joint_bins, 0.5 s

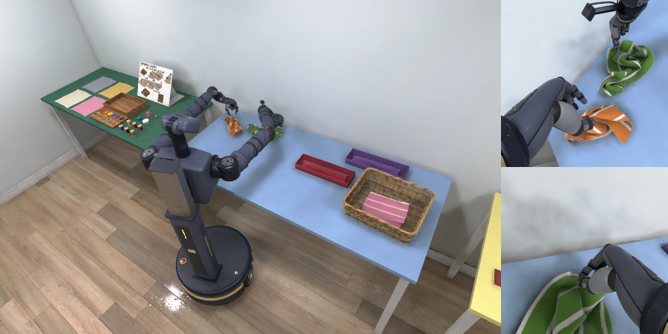R joints 91 26 -104 49 61 -69 100, 769 -317 49, 21 11 -97, 47 -88 0, 0, tips 15 38 125, 16 52 126, 7 44 67, -10 42 59, -22 41 54. L joints 88 0 -56 31 75 -71 -17, 729 -12 152, -6 -7 -100, -70 71 -1, 18, tips 15 -24 124, 15 -70 125, 6 -43 74, -10 -40 66, -22 -40 59. Torso joints 577. Base. Camera -950 -735 1336, 68 26 -69, 27 -96 -10

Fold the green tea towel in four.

140 149 129 161 125 122 118 0 128 128 128 128 128 128 128 128 128 128 128 128 128 128 128 128 128 128 128 128 128 128 49 128 128 128 128 128 128 128 128 128 128 128 128 128 128 128 128 128 128 128
